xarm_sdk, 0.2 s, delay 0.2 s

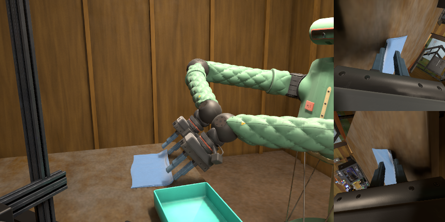R 869 105 861, 76 -10 -64, -64 8 -77, 22. L 898 316 861, 76 -10 -64, 64 -9 77, 22. Camera 1084 1115 1240, -20 -95 -22, -98 21 -2
right.set_servo_cartesian([869.1, 105.5, 861.4, -129.8, -0.2, -97.5])
right.set_gripper_position(173)
left.set_servo_cartesian([897.7, 315.6, 861.3, 129.9, 0.1, 82.2])
left.set_gripper_position(173)

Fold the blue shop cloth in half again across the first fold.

right.set_servo_cartesian([870.6, 104.8, 860.6, -129.9, -0.2, -97.5])
left.set_servo_cartesian([899.5, 314.9, 860.1, 130.0, 0.0, 82.2])
